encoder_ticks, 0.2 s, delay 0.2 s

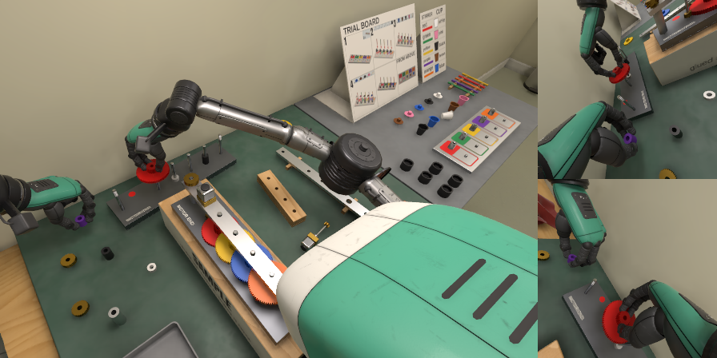R joints 122 4 -80 52 79 -70 19, 715 70 105, 1 0 -100, 87 50 0, 16, tips 14 31 124, 25 62 125, 7 61 125, -10 43 56, -22 42 50. L joints 107 38 -57 55 99 -89 -51, 693 245 63, 0 0 -100, -38 93 0, 11, tips 15 -33 125, 24 -58 126, 6 -59 126, -10 -41 59, -21 -40 53. Torso joints 82. Base. Camera 201 189 621, 48 -46 -75, -62 -78 8
3437,2098,1142,2641,2952,1250,2269,16,14,31,124,25,62,125,7,61,125,-10,43,56,-22,42,50,3260,2482,1397,2671,3170,1036,1471,11,15,-33,125,24,-58,126,6,-59,126,-10,-41,59,-21,-40,53,82,0,0,2048

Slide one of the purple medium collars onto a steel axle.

3437,2099,1142,2645,2951,1250,2272,1,16,41,122,24,56,124,6,58,124,-10,42,56,-22,42,51,3260,2482,1397,2672,3170,1036,1472,0,16,-41,123,24,-55,125,6,-55,124,-10,-42,59,-21,-40,53,82,0,0,2048
